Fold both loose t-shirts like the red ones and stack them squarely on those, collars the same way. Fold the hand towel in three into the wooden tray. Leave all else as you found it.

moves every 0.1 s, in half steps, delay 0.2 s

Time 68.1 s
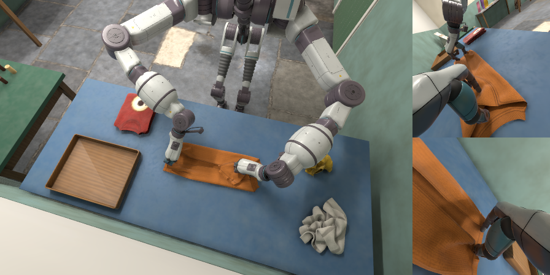C567 R446757334463593507476498403021t521529653i522587655m509554593e397667435 L540755313498600501593502463034t521480653i521404654m509446593e641691377

R500506498504500498500t502500501 L502508500506498514500
R496506492504496498500 L502508508504494508500i500499501
R495506484502490500500t501504500i500497500m500500499 L503508516502490504500
R493506478500488500500t501508498i501494499m500499496 L501508522500488500500t502500500
R491506476500486500500 L501508524500486500500
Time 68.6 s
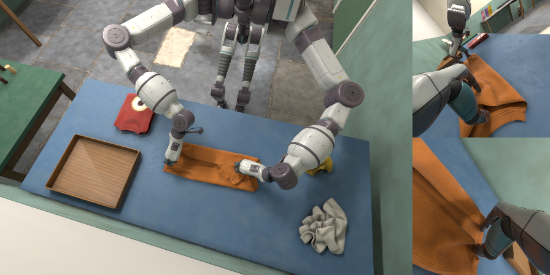C567 R446757333463593509478500403023t521528654i522587654m509554593e398667435 L540755314489599504593512466035t519480653i521403655m509446593e645695380

R491506474500484500500t501504499i500498500m500500496 L501508526502484502500t503501500i500501500
R493504472498484500500t500500501i499502501m500500496e500498500 L503508528502484502500
R495504472498482500500t500498501i499504502e500496500 L501508530502482502500t504501501
R495506470500482500500m500501498e500500500 L499506530502482502500
R495506468500480498500t500501500m500501500e500500500 L499506532502480502500t504500501
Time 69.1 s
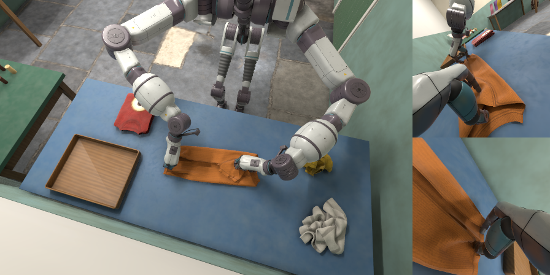C567 R444757327462592504490500400013t521534653i523580653m509553587e398666435 L540755320489599502597511478035t520480653i521403655m509446593e653694384

R497506466500480498500i500502501m500501502 L497508534502480502500t504500500
R497506466500480500500m500500503 L497508536500480502500e533490521
R499506468500480500500m500500503 L497508534500482502500i500501499e531486519
R499506478m500500503 L497506522500488502500t503501500e522494515
L498506510502494502500e508502506
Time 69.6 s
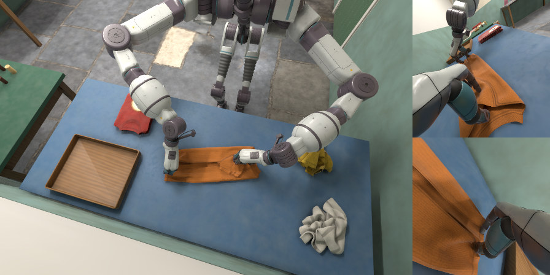C567 R444757319462592497507500400013t521534653i523580654m509554588e398666434 L539755328489599500599511495034t522480653i521404655m509446593e661691389

hold
Rm499500501 Lt501501500
R500506496500498500500 L500506502i500499500
R503506484502490500500m500500501 L498506514500492502500i500499501
R503504472502482500500 L495504528500484502500t500501501
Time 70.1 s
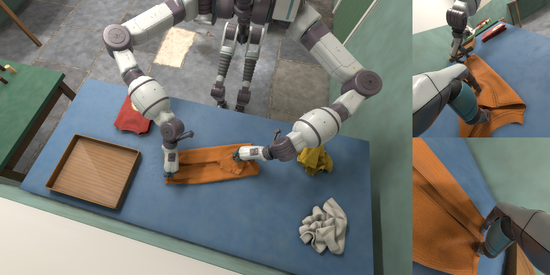C567 R444757317462592495511499401013t521534653i523580654m508554591e398666434 L539755330488599500599512499034t522480653i521405654m509446593e662691390

R505504464502478498500 L493504536500478500500
R507506464500478498500 L491504538500476500500
R509506462500478500500 L489506538500476502500
R509506464500478500500 L487506538500478502500
R513506462500476500500e517496483 L487504538502478502500e512488508
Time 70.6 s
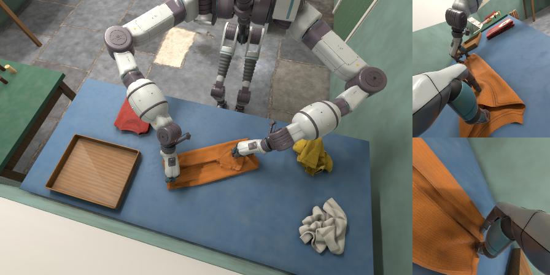C567 R446757309464593489528500404013t521534653i523580654m509554591e401666431 L537755337489599498598512516036t521481654i521404655m509446593e668688393

R515506464500476498500 L485504538502476502500t502500500
R517506465500476498500 L483504537500476502500
R517506467500476500500 L481504539500476500500
R521506467500476500500 L481504537500476500500
R521506467500476500500 L479504535500476502500i501500499
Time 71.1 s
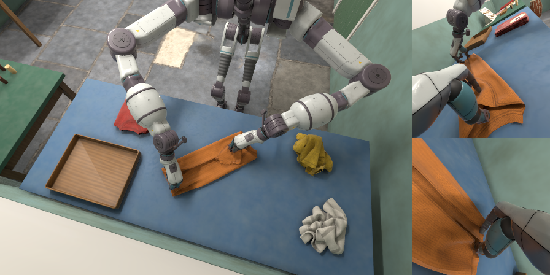C567 R450757300467593482547500412013t521534653i523581654m509554591e405666426 L534755347489599496593511536035t521480654i521404655m509446593e670687395

R523506467500476500500 L479504535500478502500
R525506469500476500500 L477504535500478500500t501500499
R525506471500476500500e523510481 L475504533500476500500
R527506473500476498500e523518479 L473502531498476500500i499500501
R529506475502476498500e523524481 L475502529498476502500
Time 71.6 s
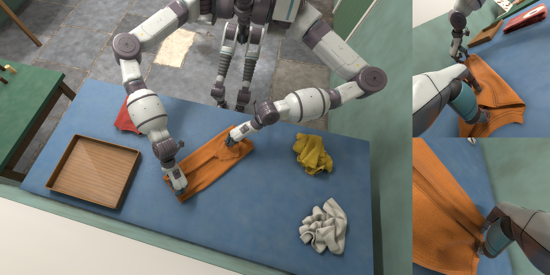C567 R456757292471592475564500423013t521534653i523581654m509554591e411668421 L528756355490599494584511554035t522480653i522404654m509446593e668692395

R529506477502478500500 L475502527500478500500e476522485
R531506477500478500500 L473500525500478500500t500500501e471518481
R531506479500478500500 L473500525498478500500
R531506481500478500500 L473500525498480500500i500501500
R531506483500478500500 L473500523500480500500t499500500
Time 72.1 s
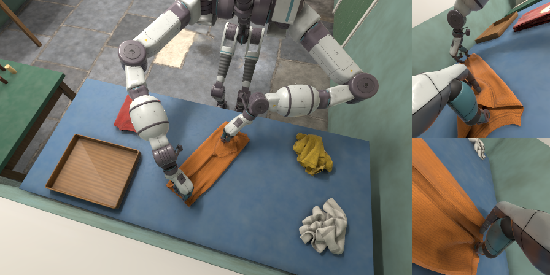C567 R463757286476593471578500437013t521534653i523581654m509554591e416674417 L522756362491599492571512569035t522480653i521404655m509446593e662698391

R531506485500480500500 L473500519500480500500
R531506485502480500500 L473502519500480500500
R532508487502480500500 L473502517500482498500
R530508489500480500500 L473502517500482498500
R528508491500482500500 L475500515498482498500i500500499e453516478
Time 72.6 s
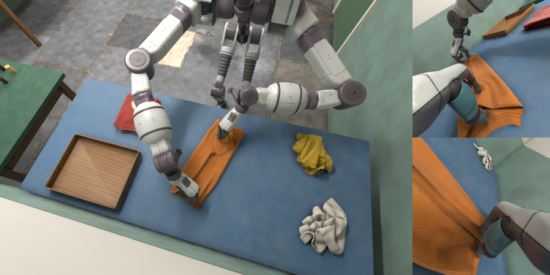C567 R471757282482593467588500452013t521534653i523581654m509554591e422682414 L516756367492599491558512581035t521480653i521404655m509446593e652705387

R528508493500482500500 L475500515498484500500
R528506493500484500500 L478500511500484500500
R528508495502486500500 L480502511500486500500
R526508495502486500500 L480500509500486498500
R522506495500486502500i500502500e522504487 L482500507500488498500i500500501
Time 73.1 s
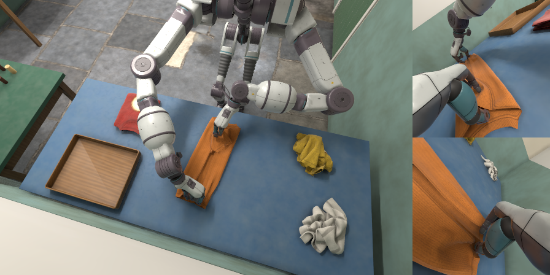C567 R478757280487593464594499465013t521534653i523580654m509554591e427686411 L510756371494599490545512588035t521480653i521404654m509446593e641709382

R514508496 L488502504
hold
R502506500502500500500 L500500500
hold
hold
